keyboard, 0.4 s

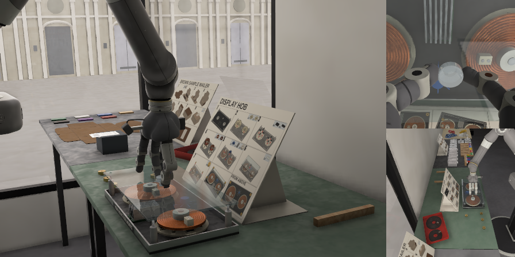R -94 339 1112, -3 100 4, -41 -5 91, 25, tips 0 -26 175, 30 101 174, 0 23 177, -30 95 176. Base. Camera 1292, -1 19 98, 100 4 0

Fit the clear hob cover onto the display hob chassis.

> a1 f7 x15
